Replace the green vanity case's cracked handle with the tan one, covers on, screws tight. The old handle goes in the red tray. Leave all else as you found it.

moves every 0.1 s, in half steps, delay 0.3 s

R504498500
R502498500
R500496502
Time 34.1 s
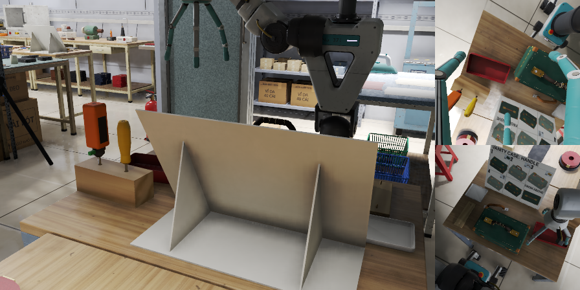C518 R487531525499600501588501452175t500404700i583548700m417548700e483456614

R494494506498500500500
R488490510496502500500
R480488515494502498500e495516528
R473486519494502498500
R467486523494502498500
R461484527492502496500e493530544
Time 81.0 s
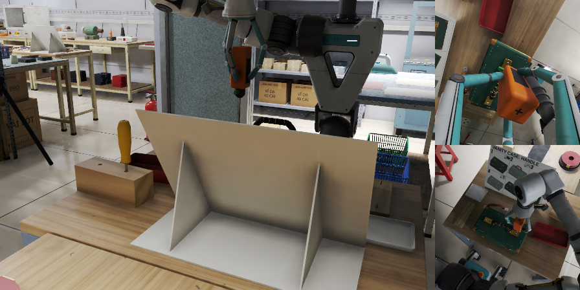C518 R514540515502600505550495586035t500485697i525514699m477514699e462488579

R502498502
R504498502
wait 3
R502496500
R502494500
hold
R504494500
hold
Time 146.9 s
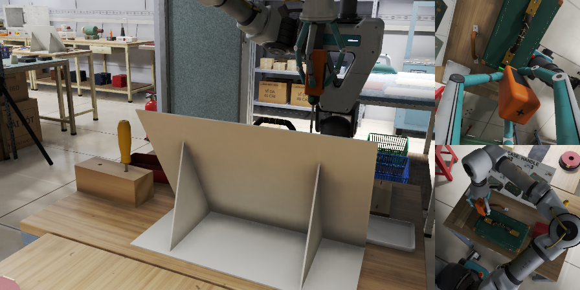C518 R559540494505600507550491586035t500485696i526513699m477515699e484478539

hold
hold
hold
hold
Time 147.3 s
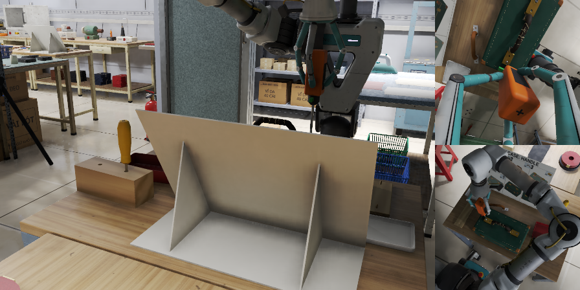C518 R559540494505600507550491586035t500485696i526513699m477515699e484478539

hold
hold
hold
R502504502
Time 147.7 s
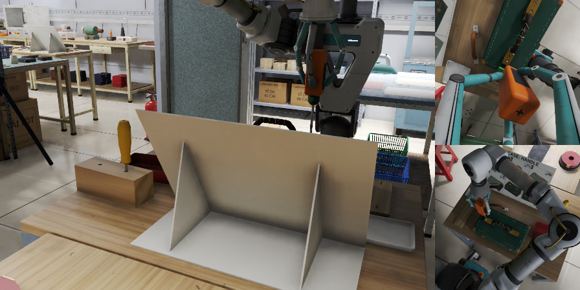C518 R559540494505600507550491586035t500485696i526513699m477515699e484478538

R502498502
R502494502
R504490500
hold
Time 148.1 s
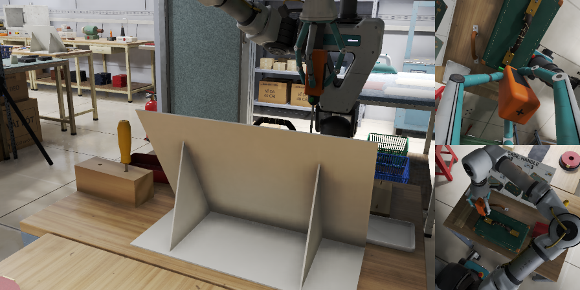C518 R559540494505600507550491586035t500485696i526513699m477515699e484478538

hold
hold
hold
hold
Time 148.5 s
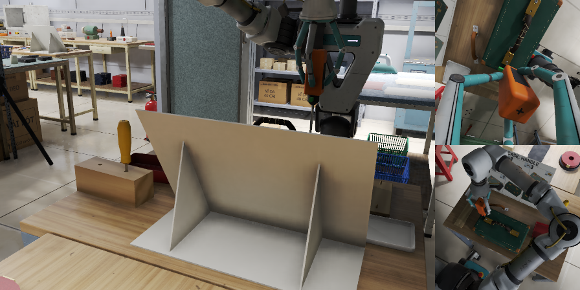C518 R559540494504600507550491586035t500485696i526513699m478515699e484478539

R502492502
R504488502
R504478502
R504470502
R500462500
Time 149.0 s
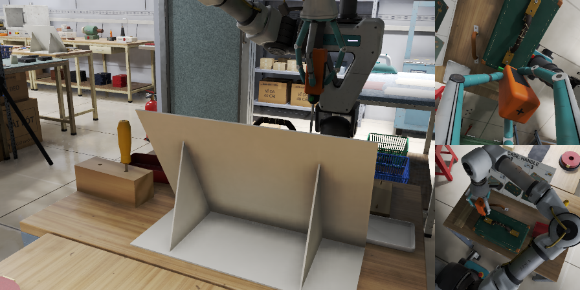C518 R559539494504600507550492586035t500485696i526513699m478515699e484477539

R494458500
R480456495
R466458489
R444462482
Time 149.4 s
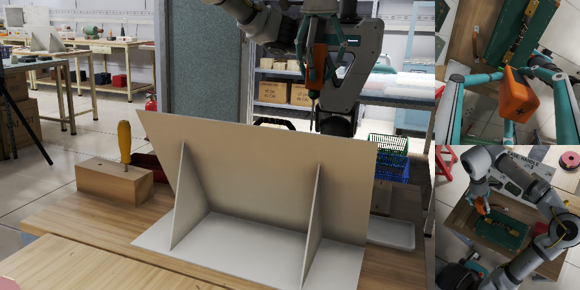C518 R559535494504600507550492586035t500485696i526513699m478515699e485475539

R427468478
R413474477500500502500
R402480483
R398484491i461480484m535478485
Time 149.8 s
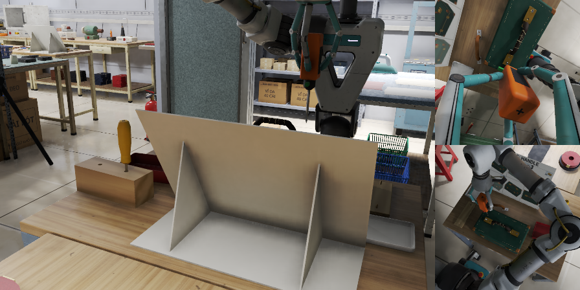C518 R554530493505600507550492586035t500485696i526513699m478515699e484475541

R396488499
R394494505e460514557
R392496509e466500565
R392498509e468500565
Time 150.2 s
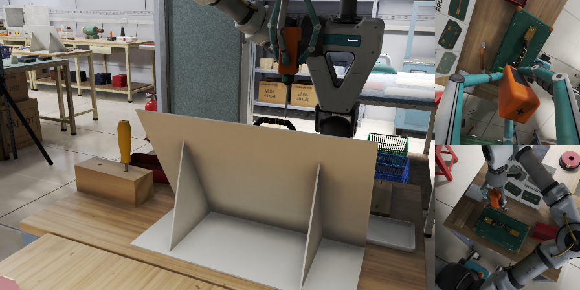C518 R539526490504600507550492586035t500485696i526513699m478515699e479477547

R394496511e470506559
R396496509e472510555
R398496511e478502553
R398494511e480502551
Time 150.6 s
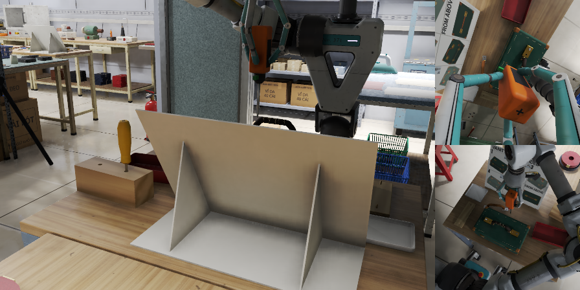C518 R522526491504600507550492586035t500485696i525513699m477515699e473478556

R396496513e481508547
R394496511e481516537
R392498511e485510538
R394496511e491500534
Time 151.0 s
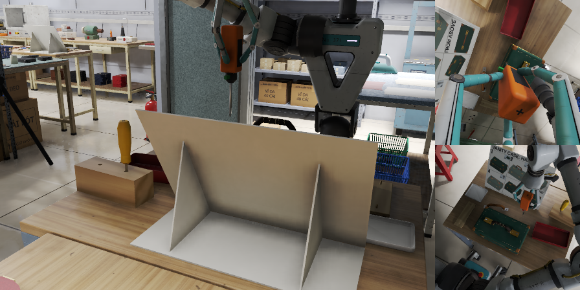C518 R505526492504600507550492586035t500485696i525513699m477515699e470479564

R396494511e493498532
R398492511e493502524
R396494511i463479484m537479484e491510518
R394496513e492512514
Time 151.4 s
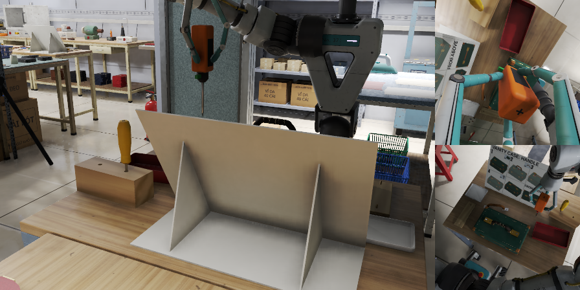C518 R487527494504600507550492586035t500485696i525513699m477515699e468480570

R394496515e494510508
R392498515
R392498511
R394502507
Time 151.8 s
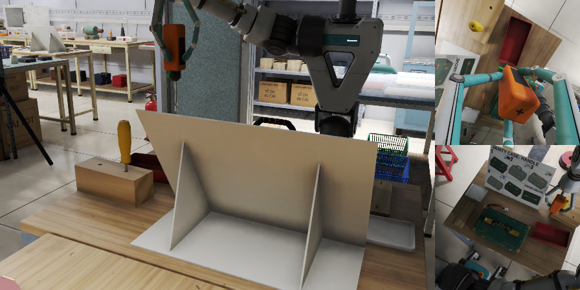C518 R468526496504600507550492586035t500485696i526513699m477515699e466481574

R400506503
R410518487
R421530470
R431542454
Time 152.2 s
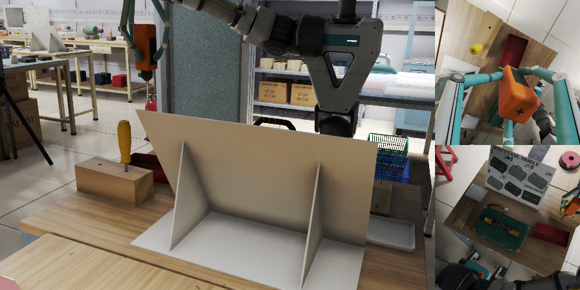C518 R451527497505600507550492586035t500485696i526513699m478515699e466482573

R436550446
R440554442
R444556444
R453556453i461480484m535478485
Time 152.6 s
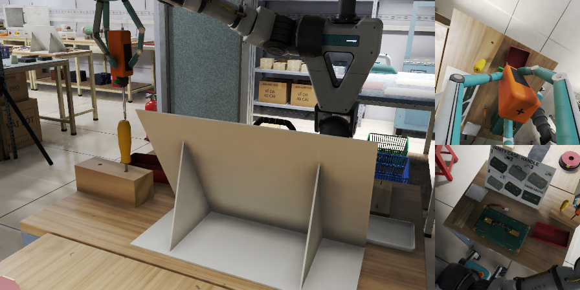C518 R439531494505600507550491586035t500485696i526513699m478515699e467484566

R465556463
R479552477
R488548488
R496542496
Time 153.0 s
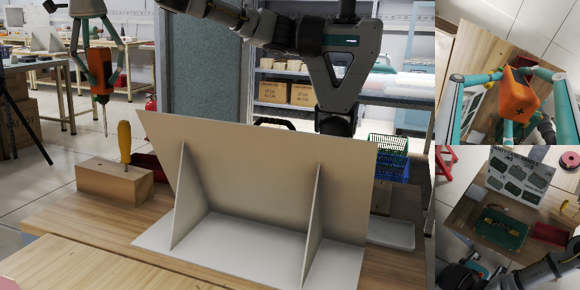C518 R429541485505600507550491586035t500485696i526513699m478515699e470489553

R500536500
R502524502
R504516502
hold
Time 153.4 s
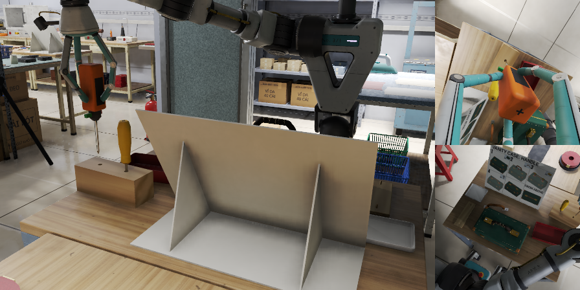C518 R425549481504600507550492586035t500485696i525513699m477515699e471494548

hold
hold
hold
hold
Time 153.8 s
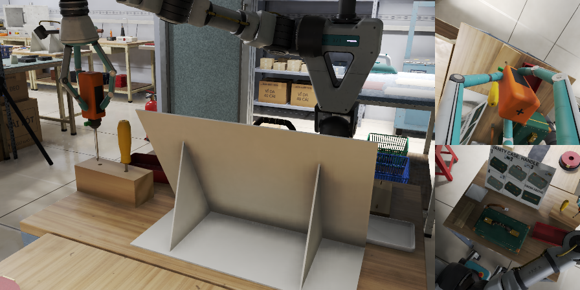C518 R425553481504600507550492586035t500485696i525513699m477515699e470495549

hold
R508494502
R508494504
hold
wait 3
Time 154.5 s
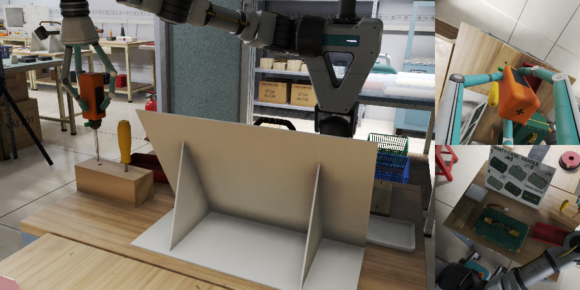C518 R425553481504600507550492586035t500485696i525513699m477515699e470495549

R508498502
R510502502i462479484m537479484
R510506500
R510508500
R508510500
R508510502
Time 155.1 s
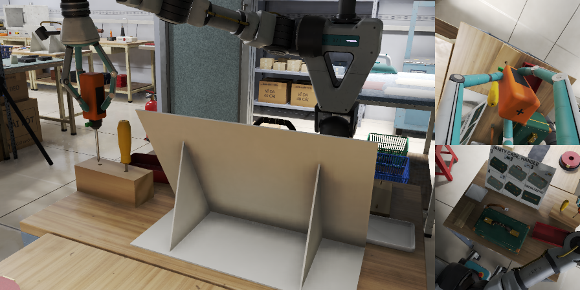C518 R426554481504600507550492586035t500485696i525513699m477515699e469495550

R508510502
R506508502
R506508502
R504510502
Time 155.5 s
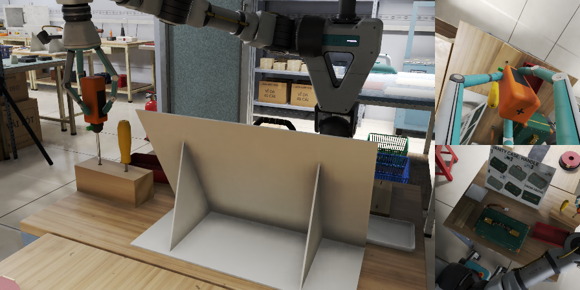C518 R426556481504600507550492586035t500485696i526513699m477515699e469496550

R506510502
R506510502
R506510502
R504510504
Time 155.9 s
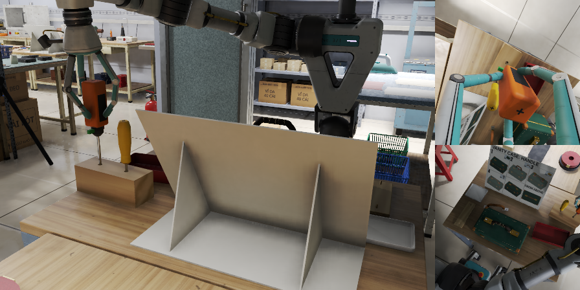C518 R426559481504600507550492586035t500485696i526513699m478515699e468497551

R504510504
R504510502i461480485m536478485
R506510502
R506512502
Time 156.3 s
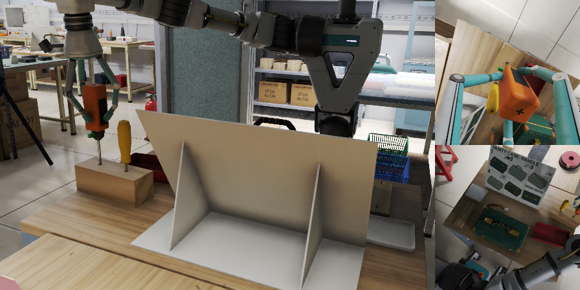C518 R426561481504600507550492586035t500485696i526513699m478515699e468498552

R506510502
R504510502
R504508502
R504510502
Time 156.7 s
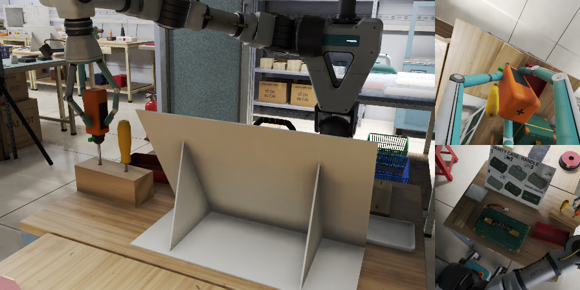C518 R427563481504600507550492586035t500485696i526513699m477515699e467499552

R504510502
R504510504
R504510502
R506510502
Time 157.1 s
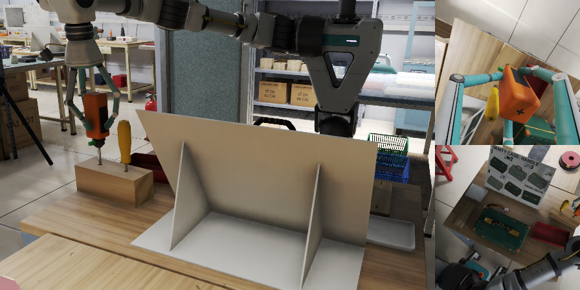C518 R426566481504600507550492586035t500485696i526513699m477515699e467500552

R506510500
R506510500
R504510502
R504510502
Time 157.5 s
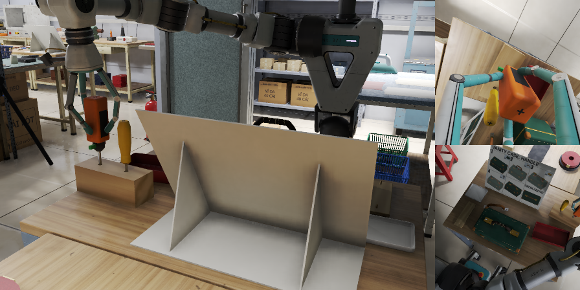C518 R427568481504600507550492586035t500485696i526513699m477515699e466502553

R504510502
R504510502
R504508502
hold
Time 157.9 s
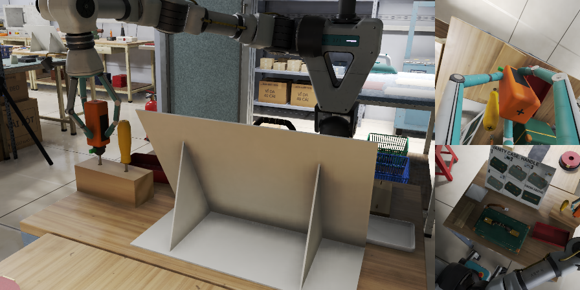C518 R426570481504600507550492586035t500485696i526513699m477515699e466502553

R504494502
hold
hold
hold
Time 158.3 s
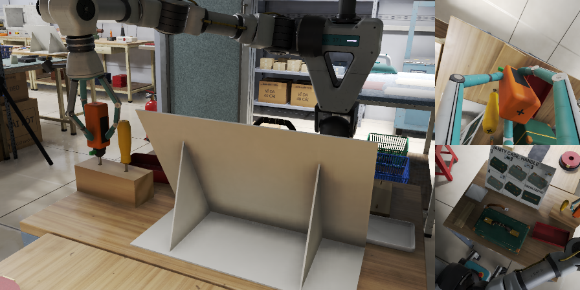C518 R427571481504600507550492586035t500485696i526514699m477515699e466503553

hold
hold
R504498502t500517494i472485490m526484490
Rt500505498i492496498m508495498
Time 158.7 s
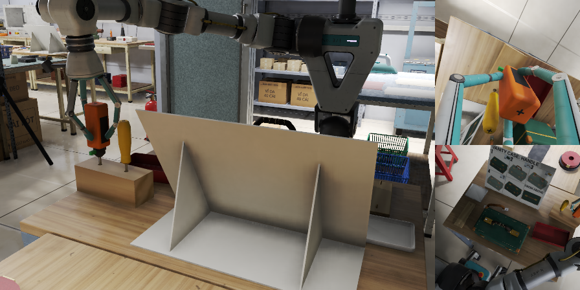C518 R426571481504600507550492586035t500485696i526514699m477515699e466503553

Rt500499500i501500500m499500500
Rt500499500i501501500m499501500
Rt500499500i501501500m499501500
Rt500498500i501501500m499501500
Rt500490501i504503500m495502500
Rt500481502i510506500m490505500
Rt500482502i508505500m491504500
Ri504503500m495501500
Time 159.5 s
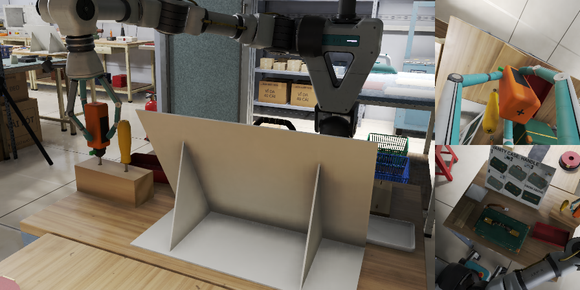C518 R427571481504600507550492586042t500482697i529516699m474517699e466503553

Rt500496501i499500500
Rt500498501i498499500
Ri498499500
hold
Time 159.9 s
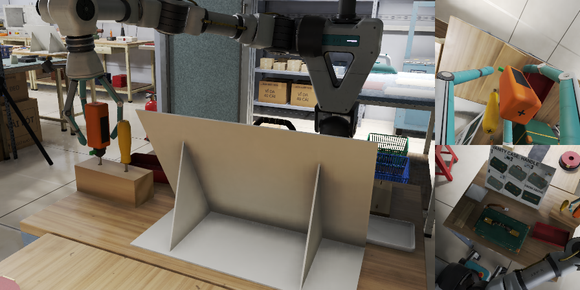C518 R427571481504600507550492586067t500461700i535520699m465520699e466503553

hold
hold
hold
R502496502
hold
R502496500
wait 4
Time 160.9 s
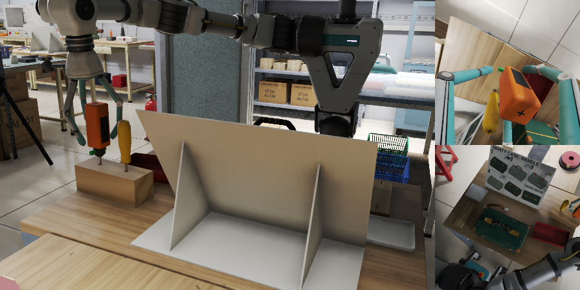C518 R426571481504600507550492586067t500461700i535520699m465520699e466503553

R504494504498500500500
R504490506496500502500
R506480508494500504500
R508468510490500506500
R508456512488500506500
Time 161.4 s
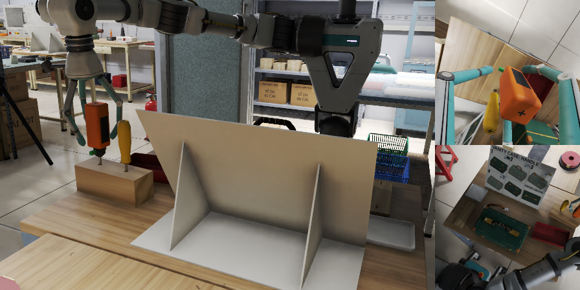C518 R426571481504600507550492586067t500461700i535520699m465520699e466503553

R508444512488500508500
R506434510
R506422506494500504500
R506410504
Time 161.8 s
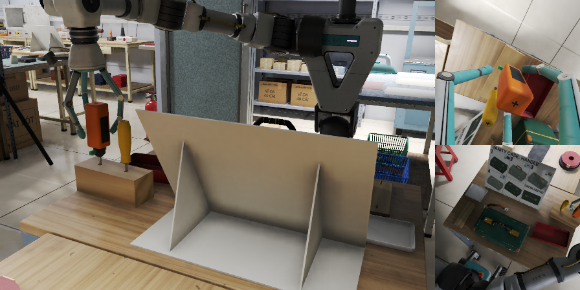C518 R427567482501600502550498586067t500461700i535520699m465520699e464501558

R508404506
R516408510500506500500
R530422517500512500500
R547448527500522500500
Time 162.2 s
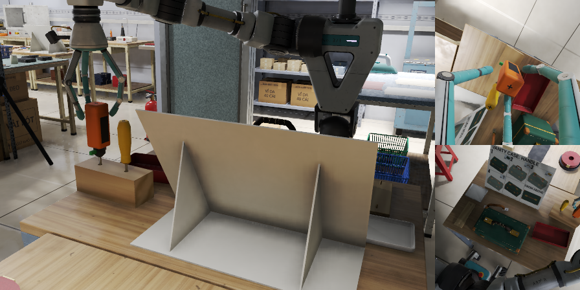C518 R427553483499600498550502586067t500461700i535520699m465520699e464495562

R561472538500532500500
R571488544502538500500
R575496546502540498500
R577498546500542498500e486500558
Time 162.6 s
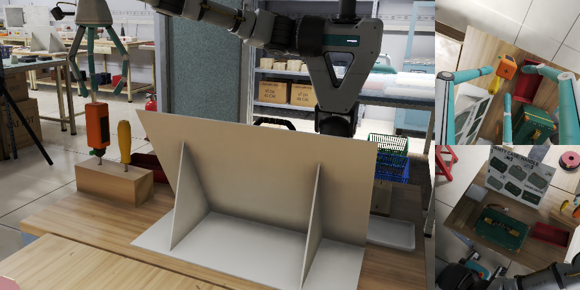C518 R432544486498600498558502581067t500461700i535520699m465520699e464491567

R579498544500542498500t500503500i498499500m502499500
R581502540500542498500t500505500i493496500m507496500
R583508536500542498500t500505500i491495500m509495500
R583514532502542498500t500505500i496498500m504498500
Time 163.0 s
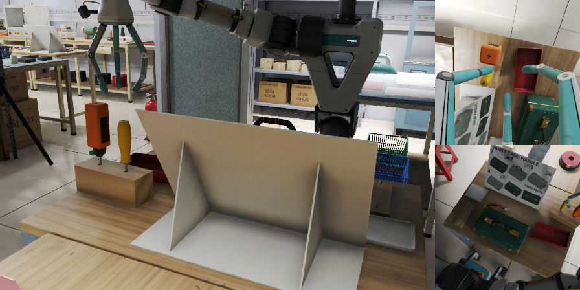C518 R443544492498600499573502568067t500461700i535520699m465520699e462491575

R585514531500542498500t500501500
R585514529500542500500t500508498i492496498m508496498
R585516525500540500500t500503500i498499500m502499500
R585520525500540498500t500505499i494496499m506497499
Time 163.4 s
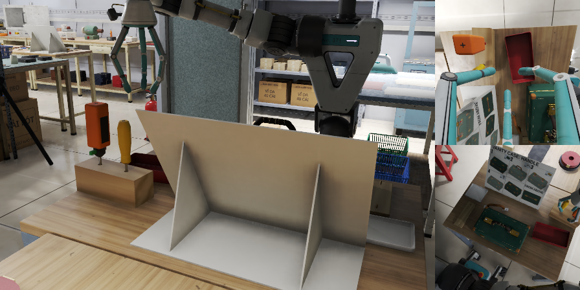C518 R455545497498600499587502550052t500467700i528516699m472516699e461491583

R587522525502540498500t500499501i503501501m497501501
R587522525500542498500e500500514
R587520527500542498500
R589520527500542498500
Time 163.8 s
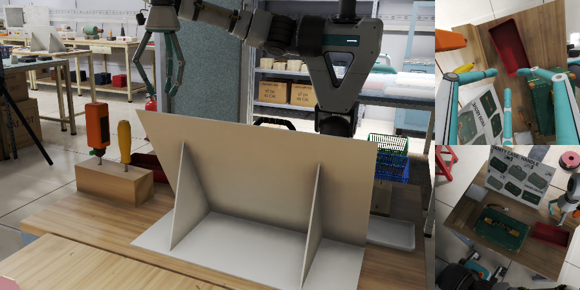C518 R471549501498600499596502527041t500472699i523513699m477514699e460492587

R589518527500542498500
R587520527502542500500
R585518525500542500500
R585518527500542500500
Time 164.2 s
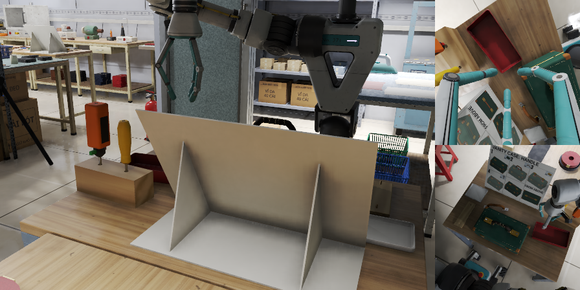C518 R483552504498600500600502507046t500471700i526514699m474514699e460492589

R587518525500542498500
R589520525500542498500
R589524525500540498500
R583530524500534498500e504492488
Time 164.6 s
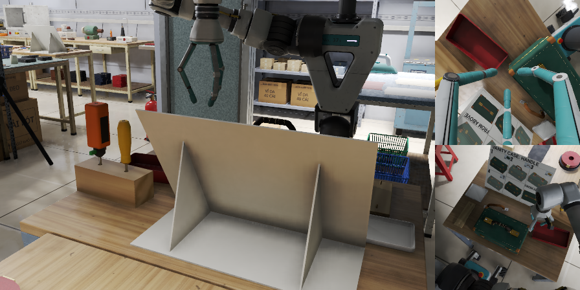C518 R497556508498600500598502481046t500471700i526514699m474514699e460491588

R573538524500524498500
R559542522500518500500
R549542519500512500500
R540536515500508500500
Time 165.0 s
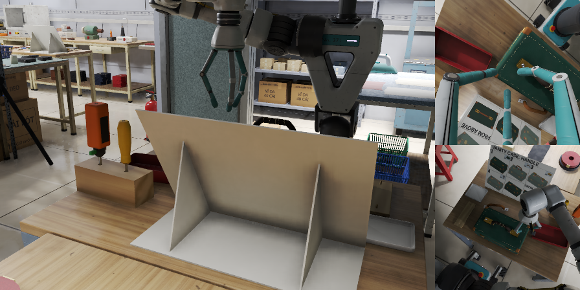C518 R511561511498600500593502463046t500471700i526514699m474514699e461489586

R532530513500506498500
R524522509
R516514506500504500500
R510506504500502500500
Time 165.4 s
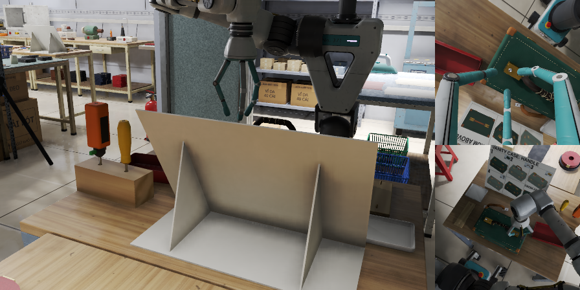C518 R517566513498600500591502458046t500471700i526514699m474514699e461489584

R506502502
hold
hold
hold
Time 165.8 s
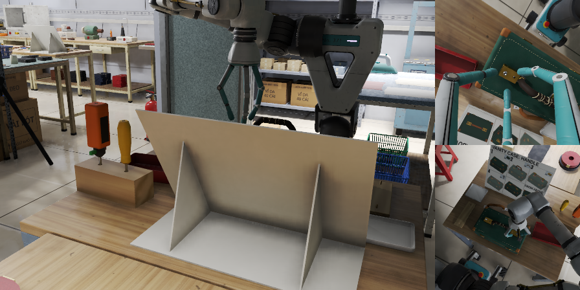C518 R519569514498600501590502456046t500471700i526514699m474514699e461490582

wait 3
R502498500
hold
hold
R502508500
R502516500
R504526500
R504530502
R504530502
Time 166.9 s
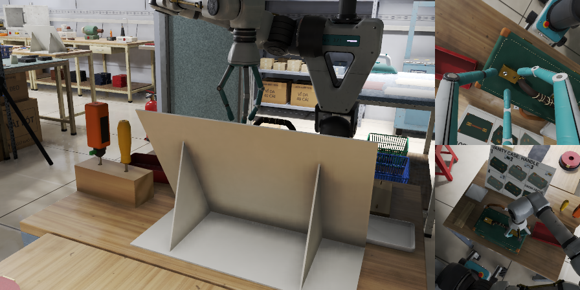C518 R519569514499600501590502456046t500471700i526514699m474514699e461490582

R502526502
R502518502
hold
hold
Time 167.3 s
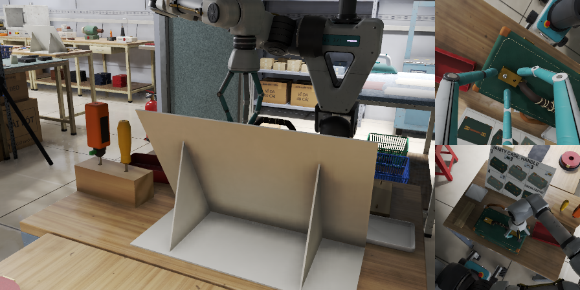C518 R519574514499600501590502456046t500471700i526514699m474514699e461492582

hold
R504498500
hold
Rt500503500i498499500m502499500
